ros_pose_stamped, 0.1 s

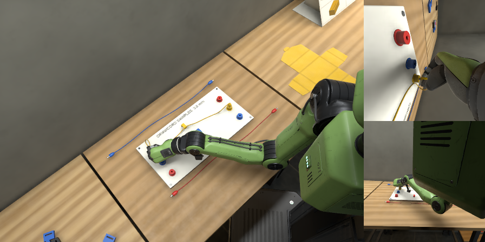R 617 -165 46, 59 -51 -62, 67 74 3, 0, tips 14 38 123, 16 60 125, 6 45 63, -10 43 56. Base. Camera 369 298 1104, 12 -49 -86, -99 -13 -6
pose: {position: {x: 0.6170, y: -0.1654, z: 0.0462}, orientation: {x: 0.331, y: 0.838, z: -0.144, w: 0.409}}
gripper: {position: 0.0000}
thumb: {thumb_x: 0.0139, thumb_y: 0.0375, thumb_z: 0.1234}
index: {index_x: 0.0157, index_y: 0.0596, index_z: 0.1246}
middle: {middle_x: 0.0064, middle_y: 0.0451, middle_z: 0.0632}
ring: {ring_x: -0.0099, ring_y: 0.0430, ring_z: 0.0561}
base: {forward: 0.0000, left: 0.0000, turn_left: 0.000}

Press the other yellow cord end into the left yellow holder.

pose: {position: {x: 0.6164, y: -0.1674, z: 0.0380}, orientation: {x: 0.330, y: 0.841, z: -0.146, w: 0.404}}
thumb: {thumb_x: 0.0202, thumb_y: 0.0615, thumb_z: 0.1129}
index: {index_x: 0.0207, index_y: 0.0352, index_z: 0.1133}
middle: {middle_x: 0.0063, middle_y: 0.0452, middle_z: 0.0632}
ring: {ring_x: -0.0099, ring_y: 0.0431, ring_z: 0.0562}
